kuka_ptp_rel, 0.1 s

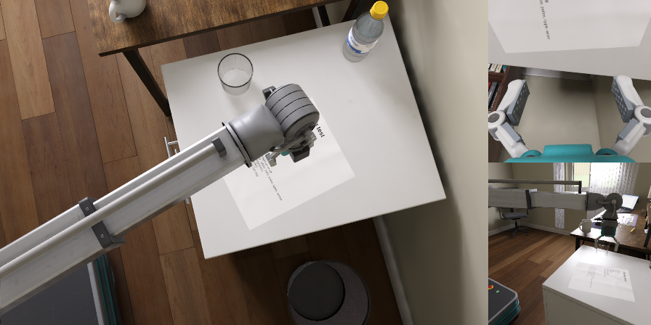R joints 73 210 210 -11 -91 -86, 277 -870 865, -19 -4 -98, 22 -98 0, 70. Torso joints 556. Camera 153 -743 1744, 15 -4 -99, -24 -97 0

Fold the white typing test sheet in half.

SET_torso({t1 -10.0})
